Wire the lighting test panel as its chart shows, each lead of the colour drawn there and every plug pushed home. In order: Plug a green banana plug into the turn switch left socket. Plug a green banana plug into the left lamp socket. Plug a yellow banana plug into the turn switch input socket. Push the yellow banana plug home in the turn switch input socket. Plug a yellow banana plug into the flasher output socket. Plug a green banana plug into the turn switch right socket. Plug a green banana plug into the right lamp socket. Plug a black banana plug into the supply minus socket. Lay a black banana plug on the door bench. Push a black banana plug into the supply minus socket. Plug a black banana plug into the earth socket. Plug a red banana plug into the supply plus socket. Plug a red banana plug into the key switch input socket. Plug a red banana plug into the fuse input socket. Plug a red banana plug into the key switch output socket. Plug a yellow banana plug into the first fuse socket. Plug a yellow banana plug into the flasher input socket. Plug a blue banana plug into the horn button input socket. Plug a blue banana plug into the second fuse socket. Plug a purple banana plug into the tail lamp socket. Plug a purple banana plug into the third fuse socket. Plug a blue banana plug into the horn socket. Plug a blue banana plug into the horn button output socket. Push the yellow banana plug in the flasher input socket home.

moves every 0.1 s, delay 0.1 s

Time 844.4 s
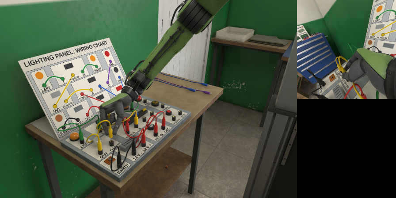C528 R469611400504565424400501496001t516535624i517557626m507546563r489543555e536527434

hold
hold
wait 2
R501500499499501499500
R501501499
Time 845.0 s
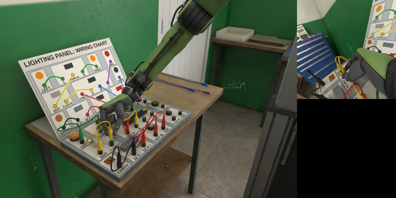C528 R469612400503565424400501496001t516535624i517557626m507546563r489543555e536528433

R500502499499501499500
R500503500500501500500
R500504500500501500500
R501504500500501500500
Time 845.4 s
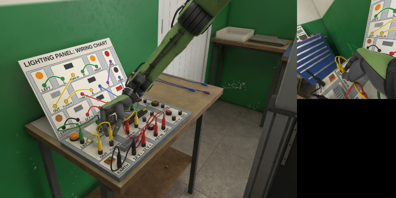C528 R469612400503564423400502498001t516535624i517557626m507546563r489543555e536528432

R501503500500501500500
R500503500500501500500t500516495i502482494
Rt501519494i503480492
Rt501521492i503477490
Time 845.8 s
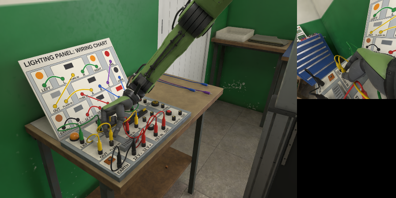C528 R469613400501564423400501500001t516535624i517557626m507546563r489543555e536529430

Rt501524490i500474488
Rt502527489i496476488
Rt504528487i501472485
Ri504472485
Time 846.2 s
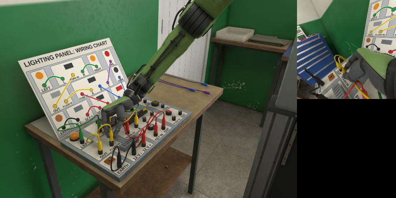C528 R469614400501564423400502500000t513537624i518554626m507546563r489543555e537530430

Rt506528488
hold
hold
hold
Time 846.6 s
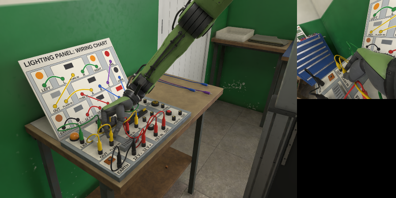C528 R469614400501564423400502500000t512536624i516554626m507546563r489543555e537530430

Rt506526490i505475488
Rt506527489i505473487
Rt507529488i506472486
R500501500i506471485
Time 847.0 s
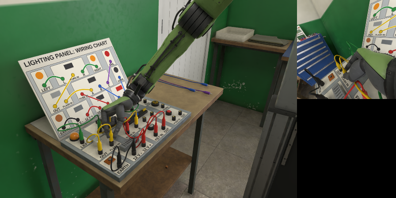C528 R469614400501564423400502500000t512536624i517554626m507546563r489543555e537530430

R500503500500501500500
R500504500
R500505500500502500500
R501507500
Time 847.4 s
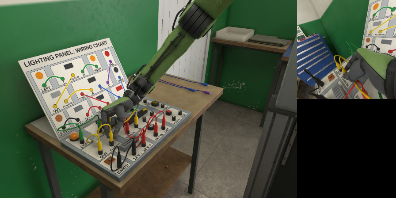C528 R469614400500564423400501501000t512536624i516553626m507546563r489543555e536530429

R501508500500502499500
R501508500500502499500
R502507500
R502507499501501500500
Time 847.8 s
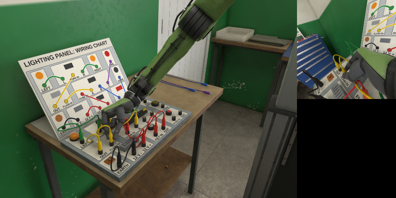C528 R469615400498563423400502503000t514536624i516553626m507546563r489543555e536531427

hold
hold
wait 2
R501505500
R501503500500500499500
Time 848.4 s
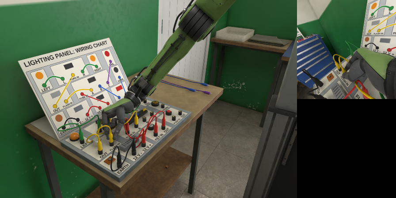C528 R469615400498564423400501503000t514536624i517553626m507546563r489543555e536531426

R501502500500499499500
R501501499
R501499500500499500500
R501499500500499500500
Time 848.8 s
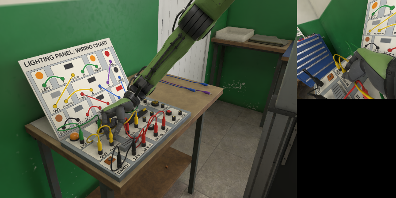C528 R469615400499564423400502502000t514536624i516553626m507546563r489543555e536531428

R501499500500499500500
Rt505527489i505474487
R501499500t504519494i503482493
Rt504515495i503486494
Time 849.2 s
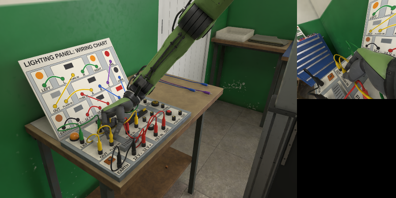C528 R469615400500564423400502501000t513536624i516553626m507546563r489543555e537530429

Rt503517495i501484494
Rt503519493i499480491
Rt505522492i502477490
Rt504515495i502484494
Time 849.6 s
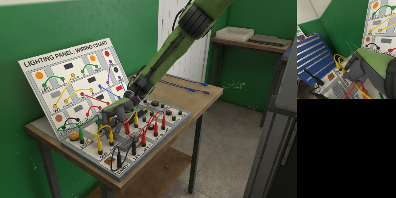C528 R469614400501564423400502501000t512536624i517555626m507546563r489543555e537530429

Rt504513496i501486495m500499501r500500501
Rt504505498i500496498m500499504r501498504
Rt503495500i498507499m500498510r501496507
Rt503492500i499511499m500500508r500498506
